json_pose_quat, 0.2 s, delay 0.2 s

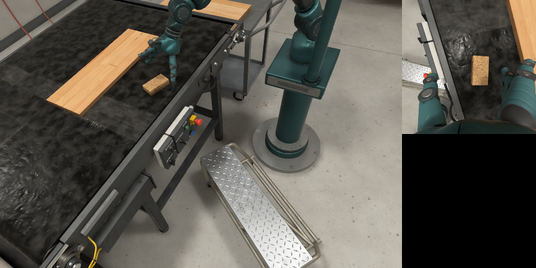R 491 560 995, 28 42 -86, 95 -26 18, 126, tips 0 -76 144, 35 99 132, 12 74 147, -12 74 147, -35 99 132. Camera -155 1236 1715, 36 -49 -79, -87 -48 -10
{"arm": {"position": [0.491, 0.560, 0.995], "rotation": [0.077, -0.754, -0.603, -0.248], "gripper": 0.126, "thumb": [0.000, -0.076, 0.144], "index": [0.035, 0.099, 0.132], "middle": [0.012, 0.074, 0.147], "ring": [-0.012, 0.074, 0.147], "little": [-0.035, 0.099, 0.132]}}

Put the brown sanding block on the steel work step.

{"arm": {"position": [0.519, 0.518, 0.985], "rotation": [0.124, -0.761, -0.583, -0.255], "thumb": [0.000, -0.076, 0.145], "index": [0.035, 0.104, 0.128], "little": [-0.035, 0.104, 0.128]}}
